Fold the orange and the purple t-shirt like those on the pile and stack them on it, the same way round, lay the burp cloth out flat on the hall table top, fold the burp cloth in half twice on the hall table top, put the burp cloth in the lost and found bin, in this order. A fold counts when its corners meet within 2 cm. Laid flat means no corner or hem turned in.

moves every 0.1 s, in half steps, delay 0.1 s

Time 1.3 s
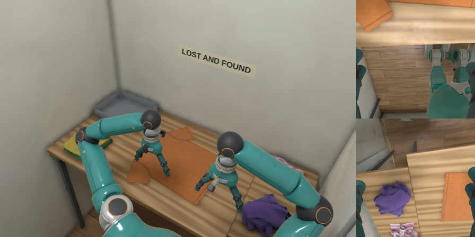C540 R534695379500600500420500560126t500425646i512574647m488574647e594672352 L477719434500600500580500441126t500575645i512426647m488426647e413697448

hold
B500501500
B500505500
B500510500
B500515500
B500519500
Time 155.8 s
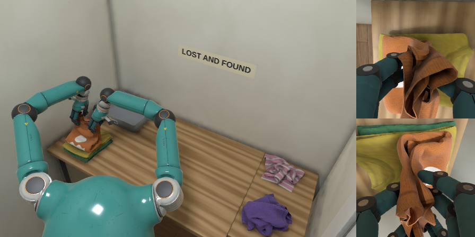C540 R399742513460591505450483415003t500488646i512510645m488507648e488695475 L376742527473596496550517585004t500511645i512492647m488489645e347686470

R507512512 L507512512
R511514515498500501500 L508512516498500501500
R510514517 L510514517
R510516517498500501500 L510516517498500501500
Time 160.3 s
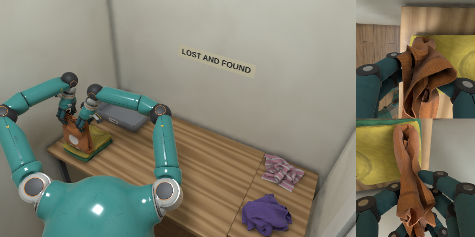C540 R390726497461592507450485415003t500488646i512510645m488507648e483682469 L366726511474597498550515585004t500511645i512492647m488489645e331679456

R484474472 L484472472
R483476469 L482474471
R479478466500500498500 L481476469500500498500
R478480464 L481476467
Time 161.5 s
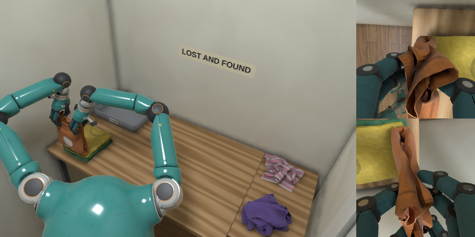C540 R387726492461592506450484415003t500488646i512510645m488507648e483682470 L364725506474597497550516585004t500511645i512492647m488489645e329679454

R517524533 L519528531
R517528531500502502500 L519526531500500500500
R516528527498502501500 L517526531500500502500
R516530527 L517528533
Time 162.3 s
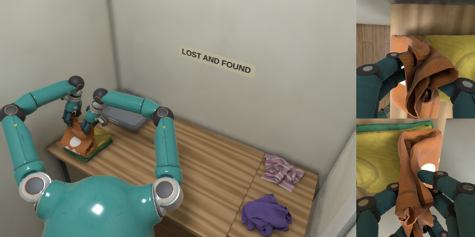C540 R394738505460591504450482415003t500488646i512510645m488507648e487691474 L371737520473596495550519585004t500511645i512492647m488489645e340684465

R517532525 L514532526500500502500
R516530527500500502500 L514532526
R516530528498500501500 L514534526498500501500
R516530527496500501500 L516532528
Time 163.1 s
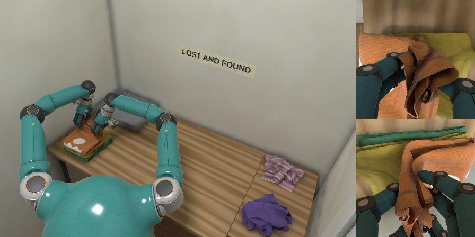C540 R401751516457590501450477416003t500488646i512510645m488507648e490701477 L378751531471595491549523584004t500511645i512492647m488489645e352692474

R512524519495500503500 L509528521497502503500
R509518514497500503500 L506522516497500503500
R504514509498500501500 L506514510
R501506504 L503506505
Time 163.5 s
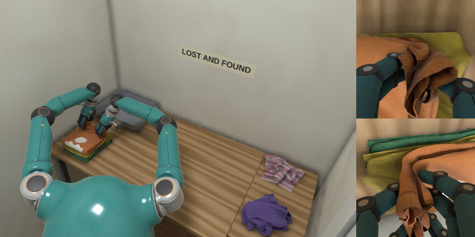C540 R404757521455589497451473417003t500488646i512510645m488507648e490707478 L380757535468594487549527583004t500511645i512492647m488489645e361697478

hold
R500500500
hold
hold
hold
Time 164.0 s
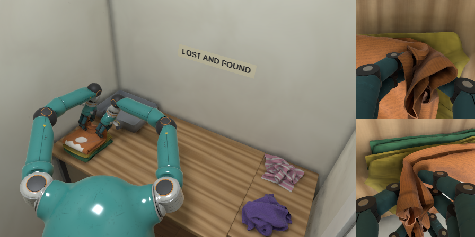C540 R404757521455589497451473417003t500488646i512510645m488507648e490707478 L380757536468594488549527583004t500511645i512492647m488489645e361697478

R501500502m500490495 L501500502t500491496i500510496
R503498505t500505498i500499500m500497497 L503498505t500497498i500503498m500501500
R506498510502500499500t500495500i500506501m500508499 L506498508502500499500t500506500i500493499m500495501
R509496514505500497500t500497500i500503501m500506499e499486498 L508498510505500497500t500505500m500497501
R508494516507500498500t500488500i500512501m500514499 L509496514505500497500t500513500i500485499m500488501
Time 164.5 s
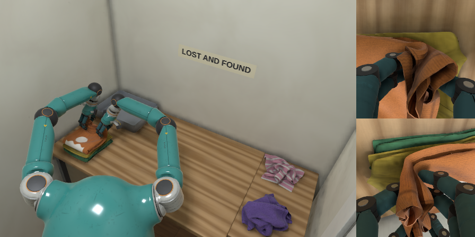C540 R405757522456590498451474417009t500486646i512513646m488511647e490706477 L381757537469594489549526583010t500514645i512489647m488486646e362698478

R508492516507500498500t500495500i500504501m500506500 L511494515505500497500t500507500i500492500m500496501
R510494519507500496500t500490500i500510500m500511500 L512494517507500496500t500511500i500489500m500490500
R509492521507500496500t500497500i500503500m500503500 L512492519509500496500t500504500i500496500m500495500
R510492519507500496500t500490500i500510500m500510500 L512490519509500496500t500510500i500489500m500488500
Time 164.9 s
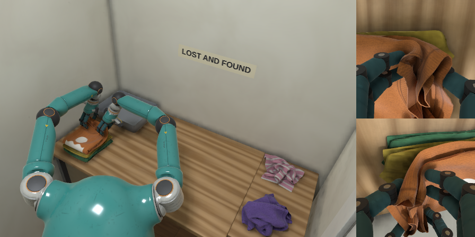C540 R407756527458591503450480416028t500476646i512522647m488522647e489704477 L384756541472596493550521584031t500526645i512477646m488478647e364698479

R512492519510500494500t500497500i500503500m500503500 L513490522510500494500t500503500i500496500m500495500
R512492519510500494500t500490500i500510500m500510500 L511492521510500494500t500510500i500489500m500489500
R512490519510500494500t500498500i500503500m500503500 L509492521510500494500t500503500i500496500m500496500
R511492521510500494500t500492500i500508500m500508500 L511492521510500494500t500506500i500494500m500494500
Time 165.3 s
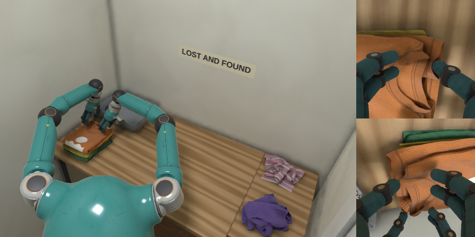C540 R410754531462592509450487415044t500469646i512530647m488530647e488703477 L386754545476597500550513586049t500534645i512468646m488468647e365697479

R511494521509500496500t500497500i500503500m500503500 L512494519509500496500t500502500i500498500m500498500
R510494517509500496500t500496500i500504500m500504500 L510492517509500496500
R508488510510500494500 L507486512510500494500
R501482502 L503480505
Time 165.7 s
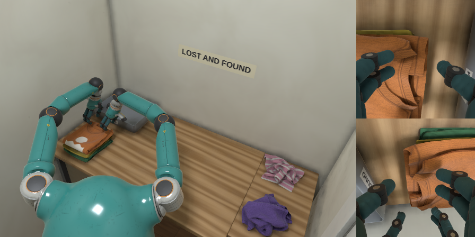C540 R412753535465592514449494414052t500465646i512534647m488534647e488702477 L388753549479598506550506586054t500536645i512465646m488465647e366697479

R499478498503500497500 L499478498503500497500
R497476495502500499500 L497478497502500499500e492480492
R495474495502500499500 L497476495502500499500
R499474496502500499500 L500476492502500499500
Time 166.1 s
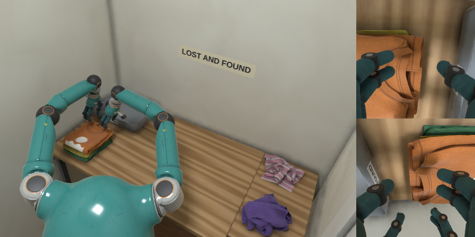C540 R412748535467593518450498414054t500464646i512535647m488535647e488699476 L388748549481598509550502586054t500536645i512465646m488465647e364694478

R498474493 L498476491
R498476491e501480494 L496476491
R498476489 L498476491
R498476489 L498474489
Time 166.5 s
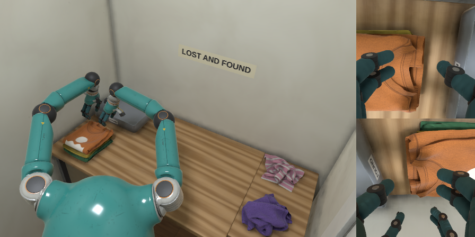C540 R412742533468593519450500414054t500464646i512535647m488535647e488694475 L388742547482598510551500586054t500536645i512465646m488465647e362690476

R497476489 L498474489
R498476489 L498478489
R499478487 L500482490
R500480490 L500480492
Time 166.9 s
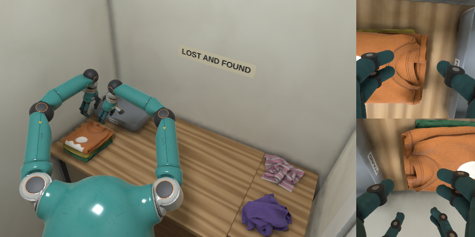C540 R411737531468593519449500414054t500464646i512535647m488535647e489691474 L388737545482598510550500586054t500536645i512465646m488465647e360687475

R500484490 L500480492
R500490492 L498484493
R499492496 L497490495
R500496500 L499494498
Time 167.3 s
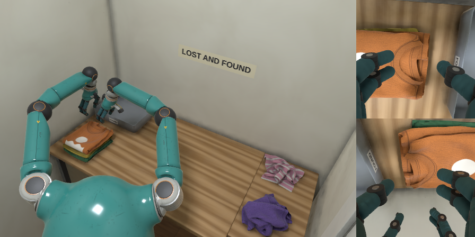C540 R411733529468593519450500414054t500464646i512535647m488535647e489690473 L388733543482598510550500586054t500536645i512465646m488465647e360685474

hold
hold
hold
R498504500t500501500i500499500m500499500 L498506501t500499500i500501500m500501500
R496508499t500504500i500497500m500497500 L494510501t500496500i500504500m500503500
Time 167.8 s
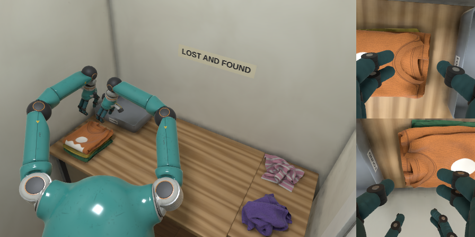C540 R411733529468593519450500414054t500464646i512535647m488535647e489690473 L387732543482598510551500586054t500536645i512465646m488465647e359685474

R494514499499500498500t500507499i500495499m500495499 L488516499499500498500t500494499m500505499
R490518498497500495500t500503500m500497500 L485520501t500497500m500503500
R488524497497500495500t500501500i500499500 L484526500499500498500t500496500i500505500m500505500
R491526496497500495500t500507498i500495499m500495499 L482530498499500498500t500495500m500504500
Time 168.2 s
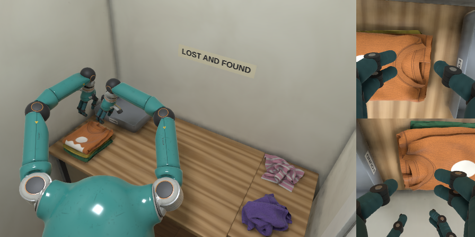C540 R409736528470594517450500414046t500468645i512531646m488531646e486692474 L385736543483598510551500586046t500532645i512469646m488469646e356687474

R492528498497500495500t500503500i500497500m500497500 L484532498499500498500t500498500i500502500m500503500
R492528498498500493500t500508500i500492500m500492500e480506499 L486530499499500498500t500496500i500505500m500505500
R492530498498500493500t500503501i500496501m500496501e482506498 L488530499499500496500t500496500
R492528498497500495500t500507500i500493500m500493500 L490532500499500496500t500492500i500508500m500508500
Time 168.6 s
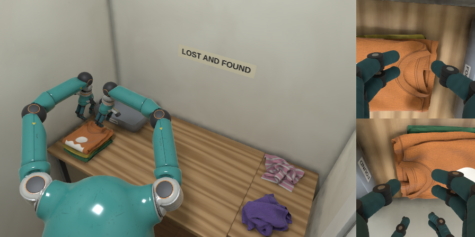C540 R408742528473595515449500414037t500473645i512527646m488527646e483693474 L382742543485598509551500586039t500528645i512472646m488473646e353689473

R496532501497500495500 L490534500497500497500t500499500i500501500m500501500
R495536503497500495500t500505500i500495500m500495500 L492534500499500498500t500493498i500506499m500506499
R496536501t500504500i500495500m500495500 L496534499499500498500t500496500i500504500m500505500
R496534499t500504500i500495500m500495500 L500532498
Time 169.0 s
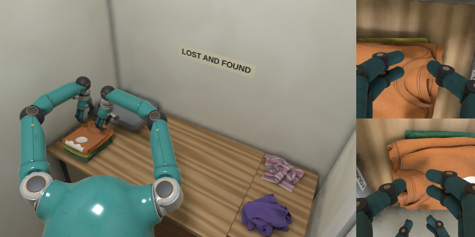C540 R407749528477596513450500414024t500480645i512520647m488521647e479697474 L380750543487599507551500586028t500522645i512478646m488478646e350693474

R498530500t500502500i500498500m500498500 L504528499t500498501i500504500m500504500
R500528498t500509497i500493498m500493498 L502526499i500501500m500501500
R500520500t500503499i500497499m500497499 L500520500t500492497i500506498m500506498
R500512500t500508497i500492498m500493498 L498512500t500498500i500502500m500502500
